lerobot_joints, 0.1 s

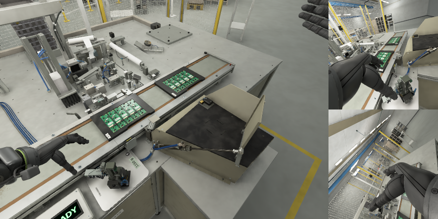R joints 26 60 12 126 73 -46 110, 495 -261 466, 42 90 15, 91 -40 -12, 81, tips 13 -10 103, 18 89 104, 3 89 105, -11 90 102, -24 88 86. L joints -55 63 38 143 -120 40 -138, 357 265 109, 11 -45 -89, -99 1 -12, 80, tips 13 7 104, 18 -86 105, 3 -85 105, -10 -86 102, -24 -85 87. Torso joints 905. Camera 132 4 558, 69 3 -73, 5 -100 0
{"right_j1.pos": 26.1, "right_j2.pos": 59.5, "right_j3.pos": 11.8, "right_j4.pos": 125.9, "right_j5.pos": 73.3, "right_j6.pos": -46.4, "right_j7.pos": 110.3, "right_grip.pos": 100, "right_thumb_x.pos": 12.5, "right_thumb_y.pos": -10.3, "right_thumb_z.pos": 103.3, "right_index_x.pos": 17.8, "right_index_y.pos": 89.0, "right_index_z.pos": 104.3, "right_middle_x.pos": 3.3, "right_middle_y.pos": 89.5, "right_middle_z.pos": 105.3, "right_ring_x.pos": -10.6, "right_ring_y.pos": 89.9, "right_ring_z.pos": 102.2, "right_little_x.pos": -23.6, "right_little_y.pos": 87.9, "right_little_z.pos": 85.8, "left_j1.pos": -55.0, "left_j2.pos": 63.1, "left_j3.pos": 38.1, "left_j4.pos": 142.6, "left_j5.pos": -120.0, "left_j6.pos": 39.8, "left_j7.pos": -138.1, "left_grip.pos": 99, "left_thumb_x.pos": 12.5, "left_thumb_y.pos": 6.8, "left_thumb_z.pos": 104.4, "left_index_x.pos": 17.7, "left_index_y.pos": -85.6, "left_index_z.pos": 105.1, "left_middle_x.pos": 2.8, "left_middle_y.pos": -85.4, "left_middle_z.pos": 105.3, "left_ring_x.pos": -10.5, "left_ring_y.pos": -86.0, "left_ring_z.pos": 102.1, "left_little_x.pos": -23.5, "left_little_y.pos": -85.2, "left_little_z.pos": 87.3, "t1.pos": 904.7}

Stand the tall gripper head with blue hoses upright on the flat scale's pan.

{"right_j1.pos": 26.1, "right_j2.pos": 59.5, "right_j3.pos": 11.9, "right_j4.pos": 125.9, "right_j5.pos": 73.3, "right_j6.pos": -46.4, "right_j7.pos": 110.3, "right_grip.pos": 100, "right_thumb_x.pos": 12.5, "right_thumb_y.pos": -10.3, "right_thumb_z.pos": 103.3, "right_index_x.pos": 17.8, "right_index_y.pos": 89.0, "right_index_z.pos": 104.3, "right_middle_x.pos": 3.3, "right_middle_y.pos": 89.5, "right_middle_z.pos": 105.3, "right_ring_x.pos": -10.6, "right_ring_y.pos": 89.9, "right_ring_z.pos": 102.2, "right_little_x.pos": -23.6, "right_little_y.pos": 87.8, "right_little_z.pos": 85.8, "left_j1.pos": -54.7, "left_j2.pos": 63.3, "left_j3.pos": 37.6, "left_j4.pos": 142.6, "left_j5.pos": -120.4, "left_j6.pos": 39.7, "left_j7.pos": -137.6, "left_grip.pos": 99, "left_thumb_x.pos": 12.6, "left_thumb_y.pos": 6.8, "left_thumb_z.pos": 104.5, "left_index_x.pos": 17.7, "left_index_y.pos": -85.5, "left_index_z.pos": 105.2, "left_middle_x.pos": 2.9, "left_middle_y.pos": -85.6, "left_middle_z.pos": 105.3, "left_ring_x.pos": -10.4, "left_ring_y.pos": -85.8, "left_ring_z.pos": 102.0, "left_little_x.pos": -23.9, "left_little_y.pos": -85.0, "left_little_z.pos": 87.6, "t1.pos": 904.7}
